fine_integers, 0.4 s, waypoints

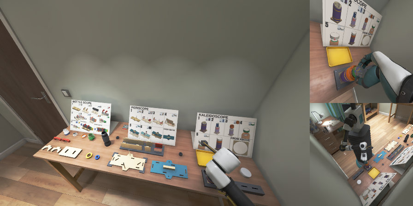R 304 -422 973, 0 0 -100, 41 -91 0, 33, tips 15 22 124, 24 70 125, 6 69 125, -10 43 56, -22 41 51. Base. Camera 78 -21 1573, 83 -15 -53, -18 -98 0
30417,-42248,97263,-30713,-6584,53,3291,1534,2175,12393,2362,6995,12515,568,6938,12495,-999,4312,5570,-2173,4138,5076,0,0,0

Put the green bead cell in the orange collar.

30568,-42158,97248,-30713,-6588,50,1897,1707,4211,11896,2274,5944,12292,633,6018,12192,-1012,4341,5552,-2132,4138,5073,70,13,11
